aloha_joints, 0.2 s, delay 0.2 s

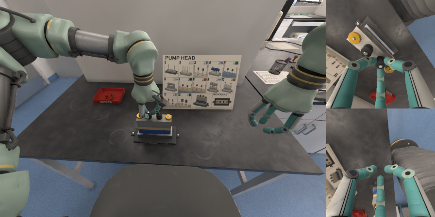R joints 111 62 -81 128 -114 133 60, 346 -290 1039, 0 0 -100, -77 64 0, 21, tips 0 -18 147, 16 10 146, -16 9 147. L joints 117 25 -106 112 -97 93 -141, 427 80 980, 0 0 -100, -97 25 0, 19, tips 0 17 146, 15 -9 146, -15 -8 146. Torso joints 295. Base. Head 3 45. Camera 107 3 1332, 70 4 -71, 5 -100 0
[2.037, 0.443, -1.854, 1.949, -1.688, 1.622, -2.468, 0.13, 0.000, 0.017, 0.146, 0.015, -0.009, 0.146, -0.015, -0.008, 0.146, 1.937, 1.090, -1.422, 2.227, -1.993, 2.317, 1.054, 0.15, 0.000, -0.018, 0.147, 0.016, 0.010, 0.146, -0.016, 0.009, 0.147, 0.295, 0.000, 0.000, 0.000, 0.053, 0.785]

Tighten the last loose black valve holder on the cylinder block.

[2.040, 0.441, -1.841, 1.940, -1.687, 1.641, -2.227, 0.16, 0.000, 0.020, 0.147, 0.017, -0.012, 0.147, -0.018, -0.010, 0.146, 1.937, 1.090, -1.422, 2.227, -1.993, 2.317, 1.054, 0.15, 0.000, -0.018, 0.147, 0.016, 0.010, 0.146, -0.016, 0.008, 0.146, 0.295, 0.000, 0.000, 0.000, 0.053, 0.786]
